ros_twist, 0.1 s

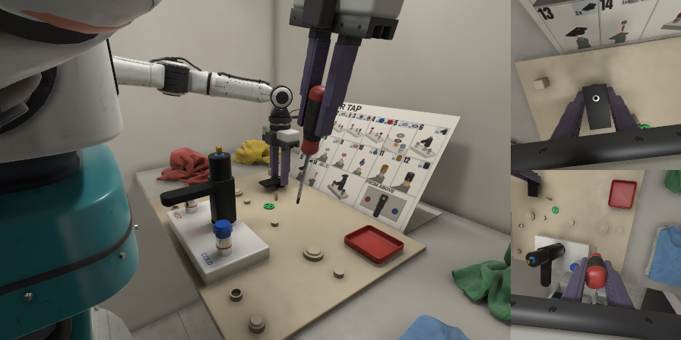R 395 -111 303, 0 21 -98, 0 -98 -21, 29. L 597 240 39, 0 0 -100, 0 -100 0, 41. Base. Camera 117 -397 382, 49 79 -36, 85 -53 -2

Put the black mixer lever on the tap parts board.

right_twist: {linear: {x: 0.000, y: 0.000, z: 0.000}, angular: {x: 0.00, y: 0.00, z: 0.00}}
right_gripper: {position: 0.000}
left_twist: {linear: {x: 0.000, y: 0.000, z: -0.015}, angular: {x: 0.00, y: 0.00, z: 0.00}}
left_gripper: {position: 0.001}
cmd_vel: {linear: {x: 0.000, y: 0.000}, angular: {z: 0.00}}
